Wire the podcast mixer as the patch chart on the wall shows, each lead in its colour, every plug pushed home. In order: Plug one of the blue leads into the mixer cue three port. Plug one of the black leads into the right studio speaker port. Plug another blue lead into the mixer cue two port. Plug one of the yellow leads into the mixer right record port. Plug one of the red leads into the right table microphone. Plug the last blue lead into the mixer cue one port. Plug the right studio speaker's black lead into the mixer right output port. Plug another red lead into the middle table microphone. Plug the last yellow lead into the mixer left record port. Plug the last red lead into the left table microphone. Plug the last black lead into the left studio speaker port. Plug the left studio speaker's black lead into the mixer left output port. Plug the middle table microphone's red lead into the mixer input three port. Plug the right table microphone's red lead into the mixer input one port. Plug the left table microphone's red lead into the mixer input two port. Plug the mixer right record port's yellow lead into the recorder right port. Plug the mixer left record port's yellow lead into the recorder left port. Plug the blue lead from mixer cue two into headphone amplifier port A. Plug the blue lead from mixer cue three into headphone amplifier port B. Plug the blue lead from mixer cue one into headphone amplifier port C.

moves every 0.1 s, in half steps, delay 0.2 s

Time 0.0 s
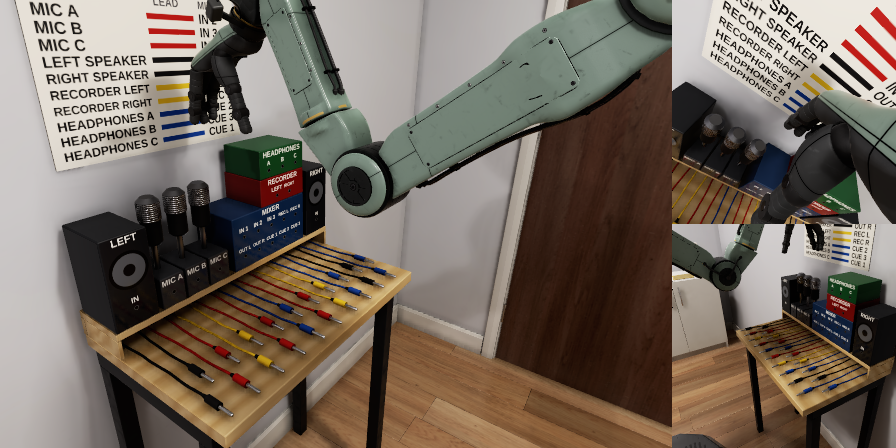C524 R449535447500600500422500563115t519487648i527625649m505626650r484626645e515548404

hold
Rm500498500
Ri497500500m500477498r500488501
Ri495500500m501448482r500451492
Ri493500499m502435455r502430465
Rm502452449r503439438
Rm502479463r504471444
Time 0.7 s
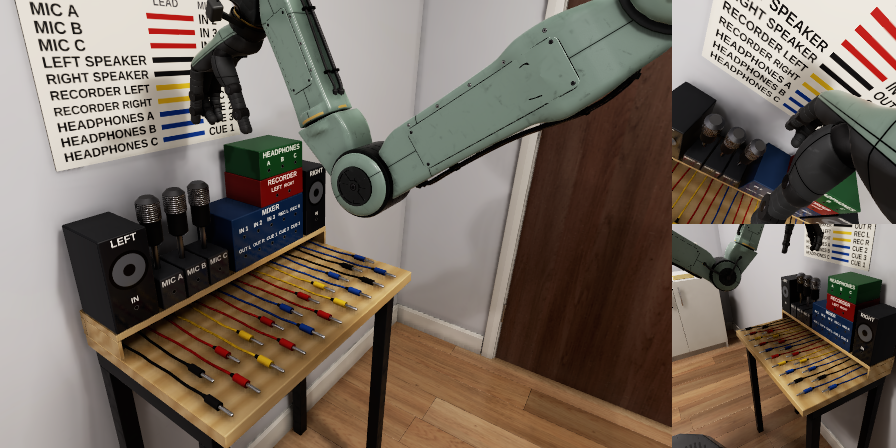C524 R449535447500600500422500563099t519487648i524624649m506587641r483593643e515548404

Rm501495485
Rm501498492
Rm500500495
R500496500m500500496r500500499
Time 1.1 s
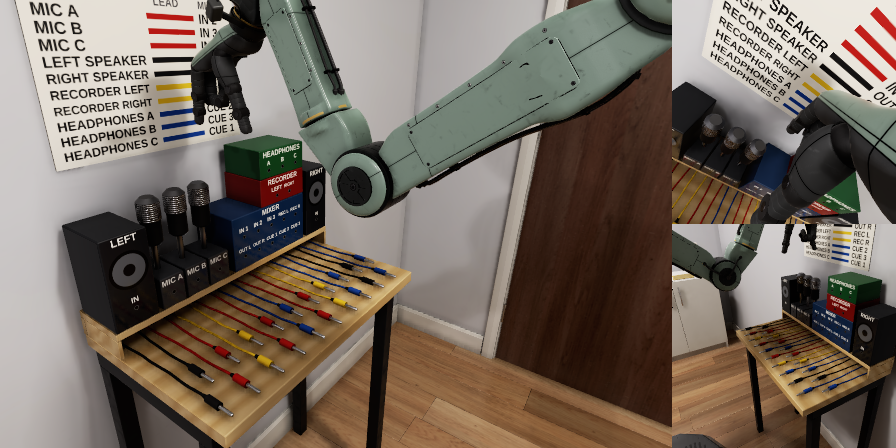C524 R449535447500600500422500563081t520487647i520621650m508553595r487548581e515548404

R500484500e500484500
R500470500e500468500
R500456500e500458500
R500448498e497452503
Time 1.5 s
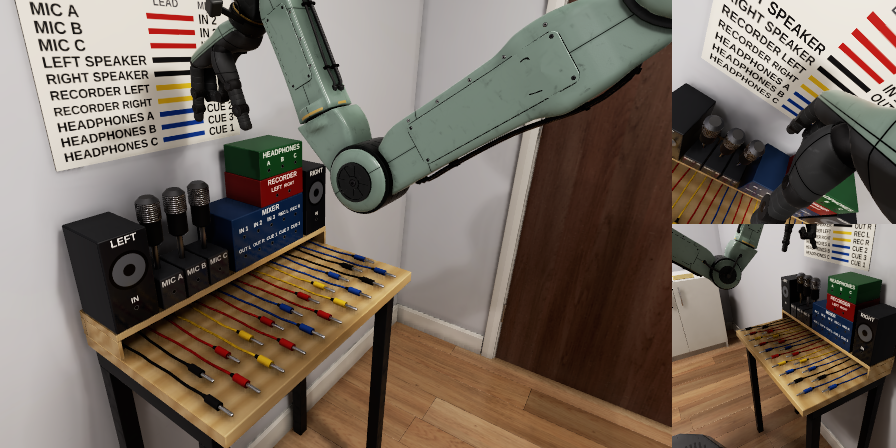C524 R449532447500600500422500563080t520487647i520621650m508552590r487548580e515547404

R500450500e497454503
R500458500e500460502
R500462500e500462500
R500462500e500462500
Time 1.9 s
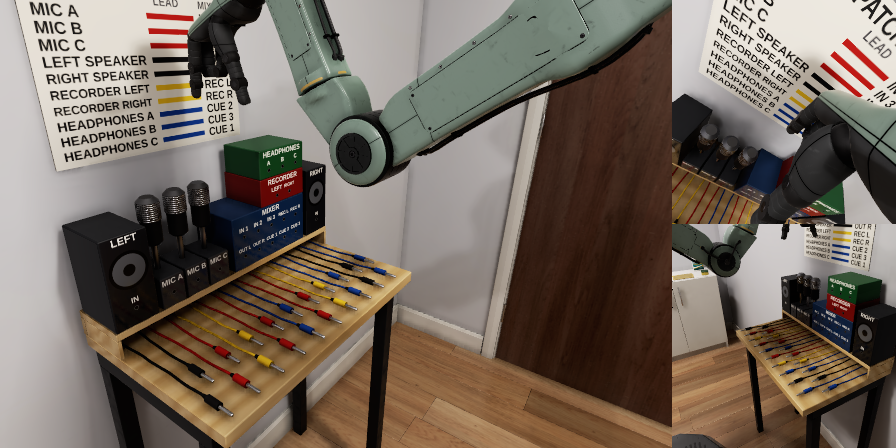C524 R449522447500600500422500562080t520487647i520621650m508552590r487548580e515537404

R500464500e502464498
R500462500e502462500
R500460500e500460500
R500462500e502462500
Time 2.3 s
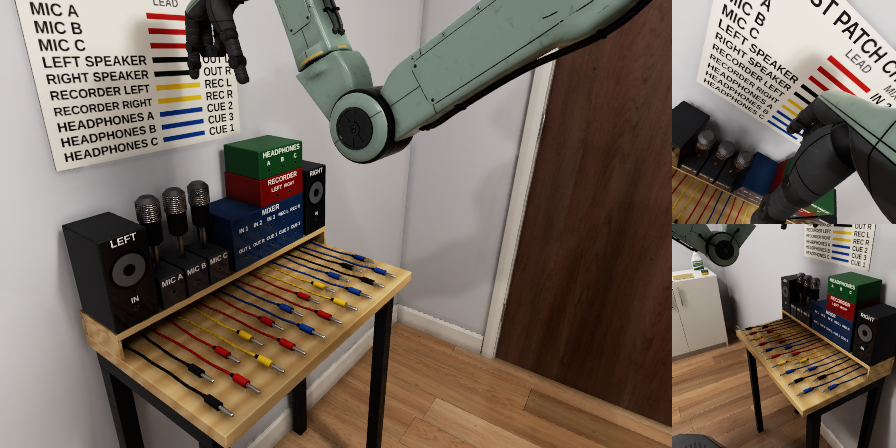C524 R449513447500600500422500563080t520487647i520621650m508552590r487548580e515528404

R500472500e505468497
R500484500e505480497
hold
hold
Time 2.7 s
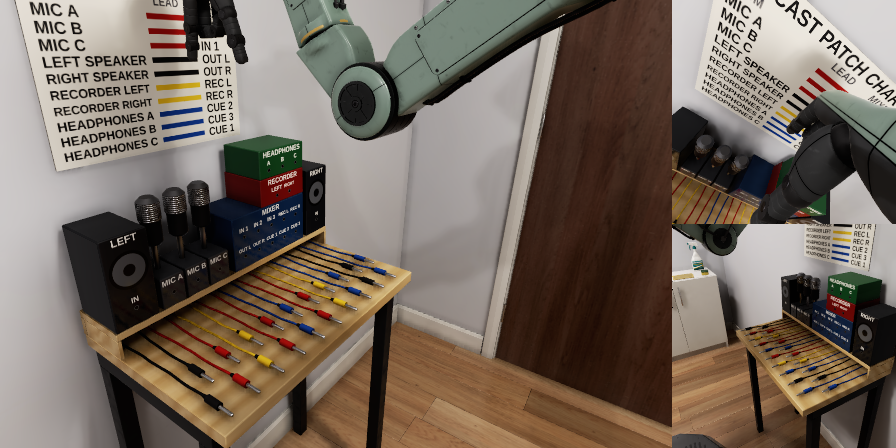C524 R449506447500600500422500562080t520487647i520621650m508552590r487548580e515520404

R500500500
hold
Ri500501500
R503504495502498502500t500503501i500497500
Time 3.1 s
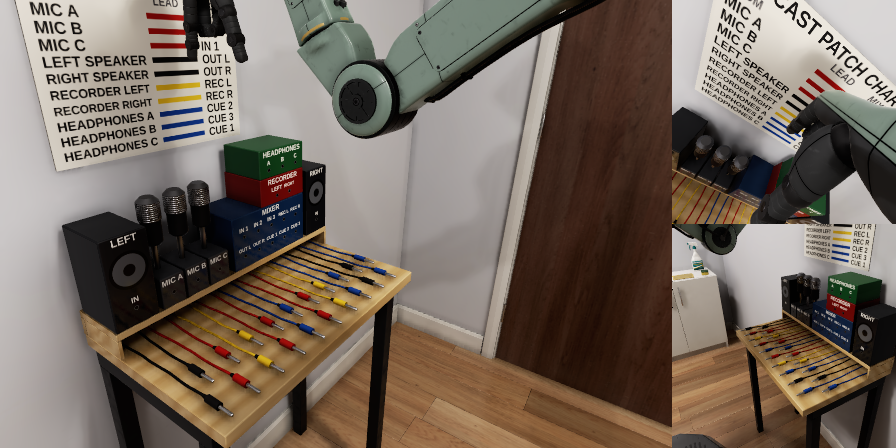C524 R449506447500600500422500563080t520487647i520621650m508552590r487548580e515519404

R509514488503496503500t500507501i500494500
R516532475505492507500t500510501i500491500
R523546462508488512500t500511500i500490500
R529558453509484514500t500510500i500490500
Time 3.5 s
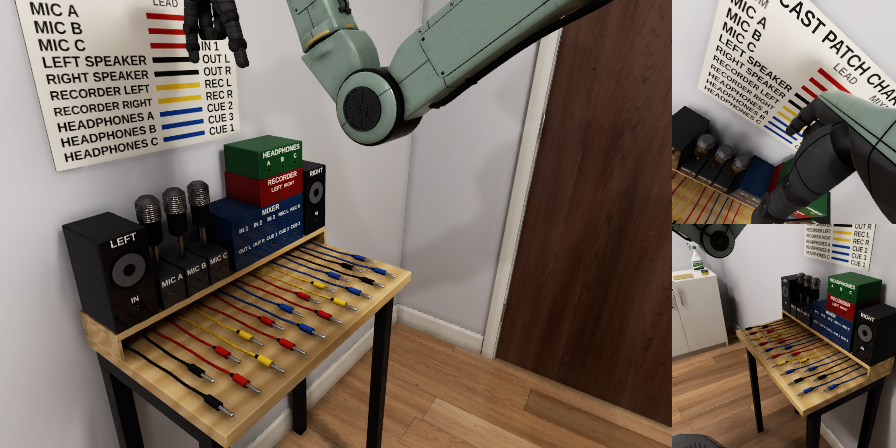C524 R450508445498600502421497561073t520492649i520616650m508552590r487548580e517521402

R532564448511482517500t500510500i500489498
R534566448511484517500t500510500i500489492
R534564448509484516500t500510496i501489487
R532564450507482516500t500511488i501491483
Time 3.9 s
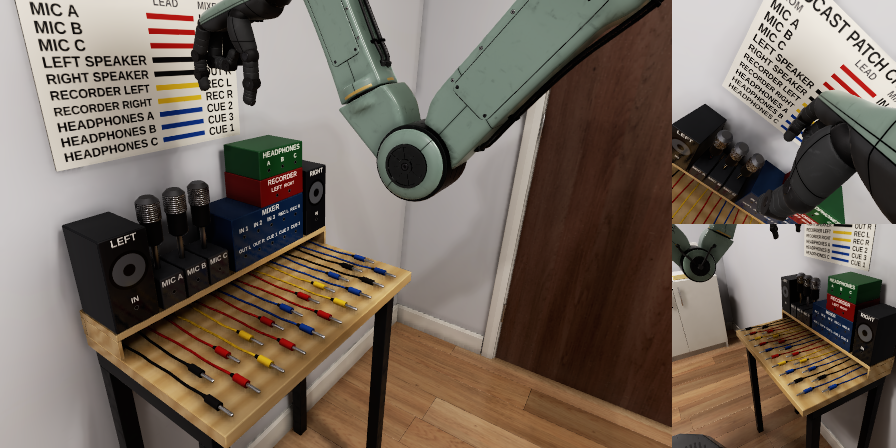C524 R456521435485599509415483550053t520505649i520602649m508552590r487548580e531537392

R532562450507484516500t501511484i502491488
R532560450507484516500t502508485i502491494
R534560448504482517500t502508490i502490498
R537566445503482515500t501509495i501490500
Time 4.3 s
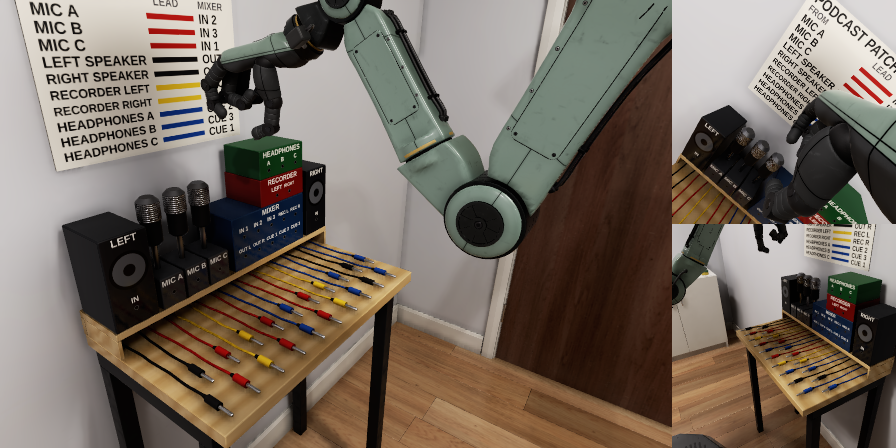C524 R463535424472595512412469537032t521520636i522588631m508552590r487548580e552551377

R540574441502480511500t500510498i501490500
R541576440500478500500i500495500
R539576437494478488500t500506500i500496500
R538576433492476473500t500506500i500498500
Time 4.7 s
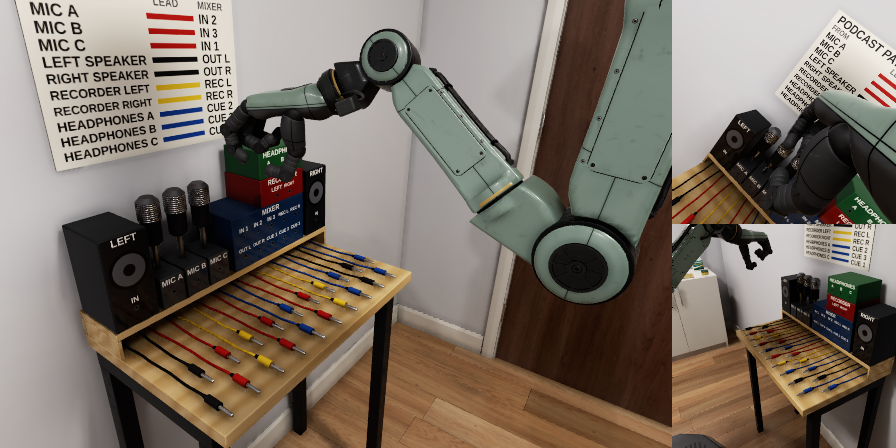C524 R471550411462592510411461523015t522530629i524576631m508552590r487548580e575557361

R536576430490476461500t500501500
R539576429492476455500t501504498i502492497m500500497r500500498
R543574428494476454500t500499500i500499500m500501500r499500500
R543572428495476452500t500503500i500501500m500500501
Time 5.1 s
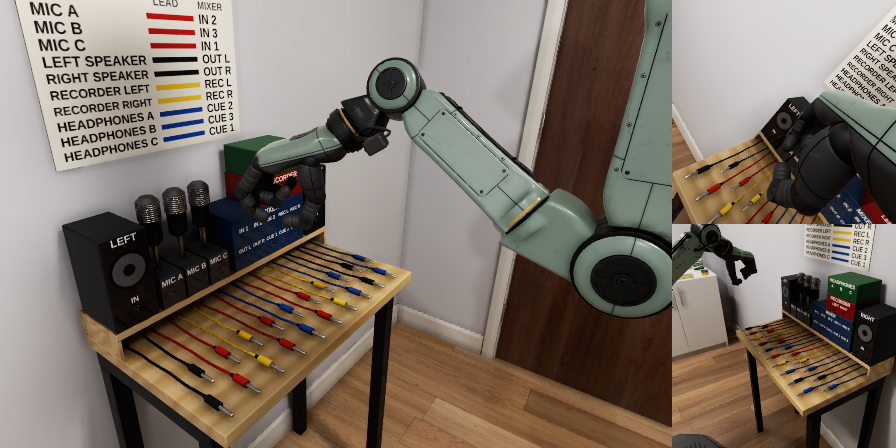C524 R480567395482598500402482508008t522535629i524573631m508552590r487548580e583557355

R541570429497476452500t500503500i500500499m500500501r499500500
R537564439500480457500t501509496i501493496m500500496r500500497
R532554448500482463500t500501500i499501501m499500500r501500500
R523538462500488473500t500499501i499504502m500500501
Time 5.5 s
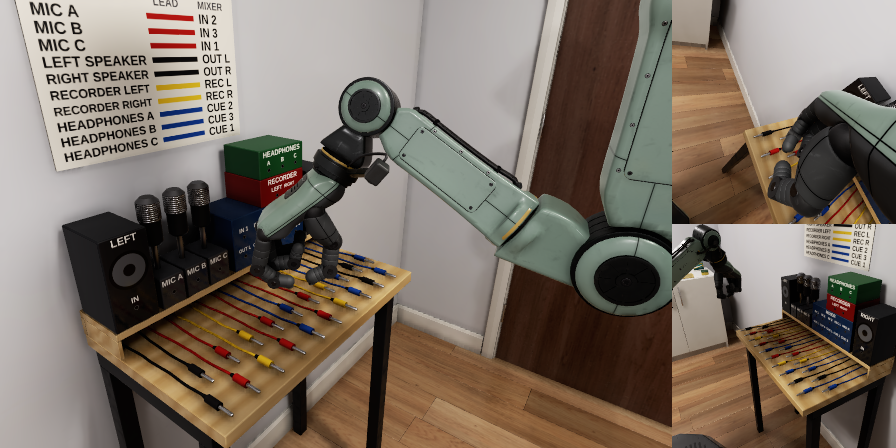C524 R491583379517599498402517490004t522539628i525571629m508552589r486548579e582557356

R514524474502492484500
R507510487500496492500r500500501
R503502497
hold
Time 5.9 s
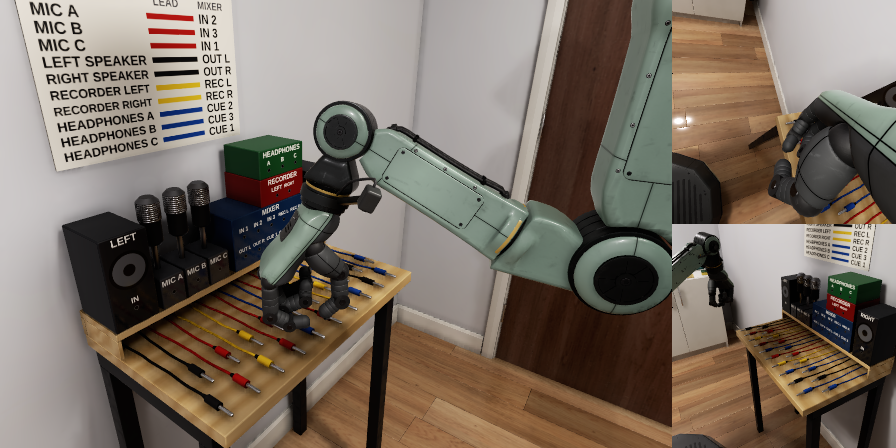C524 R496591372534594501408534483004t522539628i524573630m508553589r487548579e581557357

hold
R500500500 B500500498
B500500492
B500500482
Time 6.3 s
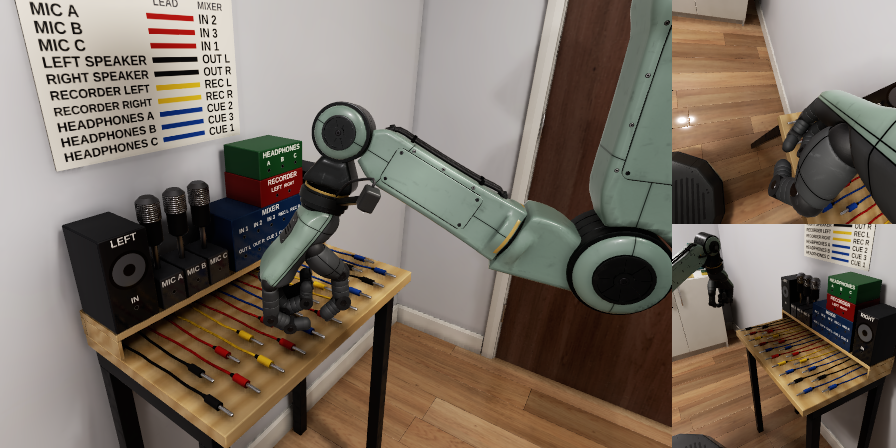C524 R496591372535594500408534483005t522539628i524573630m508553589r487548580e580557357

B500500472
R502500502 B500500463
B500500456
B500500449
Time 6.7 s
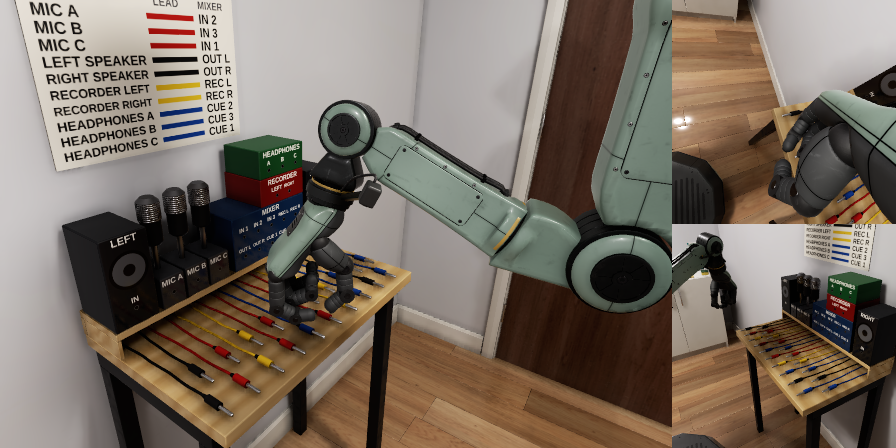C524 R498591378535594498407534489005t522539628i524573630m508553589r487548580e581557358

B500500444
B500500440
B500500437
B500500436
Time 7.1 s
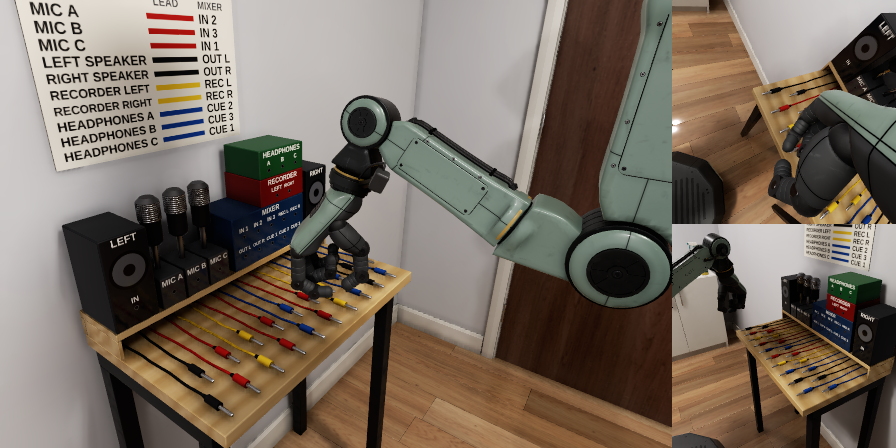C524 R505591394534594493406534504005t522539628i524573630m508553589r487548580e583557360

B500500437
B500500440
B500500444
B500500449
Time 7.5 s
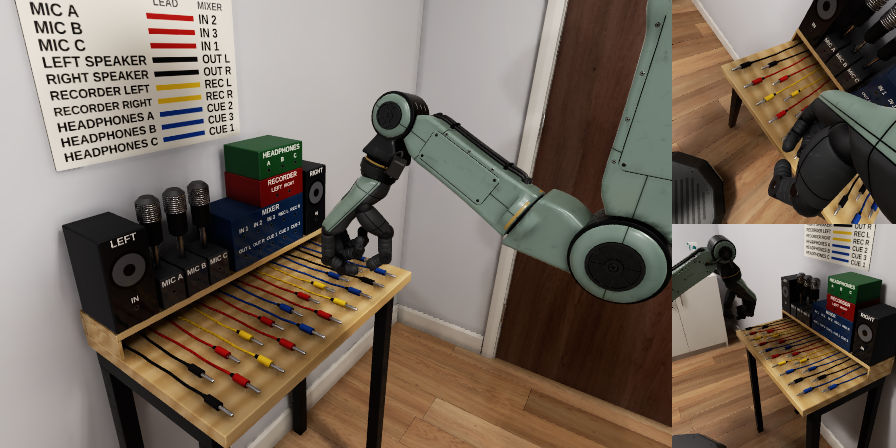C524 R517591410532594486409534522005t522539628i524573630m508553589r487548580e587557362

B500500456
B500500463
B500500472
B500500481
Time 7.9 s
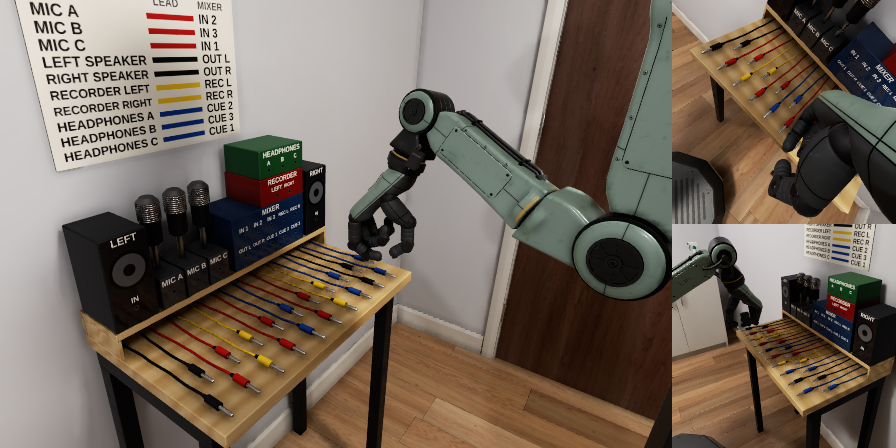C524 R527591421529594481413534535005t522539628i524573630m508553589r487548580e589557363

B500500491
R498500500 B504500498
B514500501
B526500501
